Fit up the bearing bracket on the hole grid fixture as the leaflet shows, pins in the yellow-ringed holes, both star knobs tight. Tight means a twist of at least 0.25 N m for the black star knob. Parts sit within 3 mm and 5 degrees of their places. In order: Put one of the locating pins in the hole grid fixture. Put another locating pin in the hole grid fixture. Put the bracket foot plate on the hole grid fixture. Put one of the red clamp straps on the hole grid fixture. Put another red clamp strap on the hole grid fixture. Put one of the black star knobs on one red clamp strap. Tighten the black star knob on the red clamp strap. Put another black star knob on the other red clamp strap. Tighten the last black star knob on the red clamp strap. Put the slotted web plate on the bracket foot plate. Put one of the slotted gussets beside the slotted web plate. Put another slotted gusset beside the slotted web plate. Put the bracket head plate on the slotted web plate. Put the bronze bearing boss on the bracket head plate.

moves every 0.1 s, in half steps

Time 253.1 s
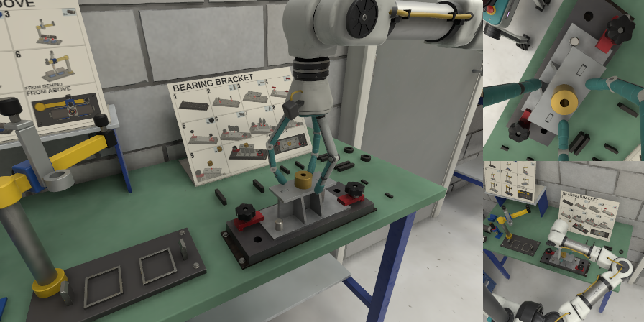C527 R529575365500600502454499589069t500459699i535521699m465520699e620509373

R501438490
R507412481e506452494
R514400467
R526400448
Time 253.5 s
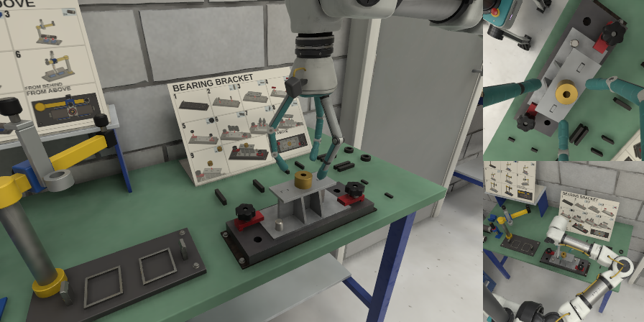C527 R529566364500600502454498589069t500459699i535521699m465520699e620504373

R531412437
R533430436
R524450449
R514470467
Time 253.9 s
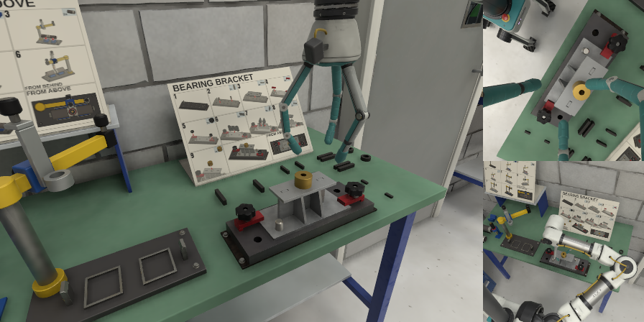C527 R534552354500600502454498589069t500459699i535521699m465520699e622497371

hold
hold
hold
hold
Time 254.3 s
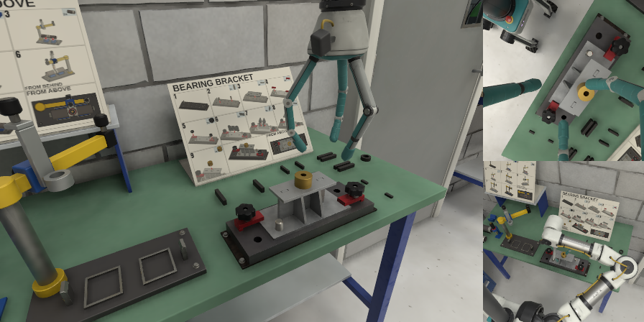C527 R535551353500600502454498589069t500459699i535521699m465520699e622496371

hold
hold
hold
hold
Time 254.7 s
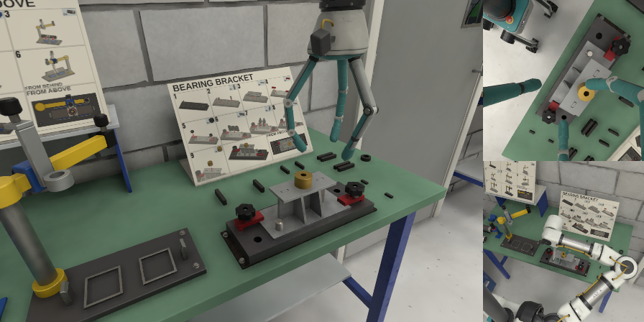C527 R535551353500600502454499589069t500459699i535521699m465520699e622496371

hold
hold
hold
hold
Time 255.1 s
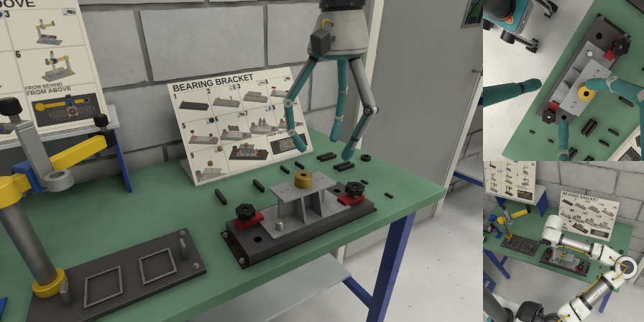C527 R535551353500600502454499589069t500459699i535521699m465520699e622496371

done
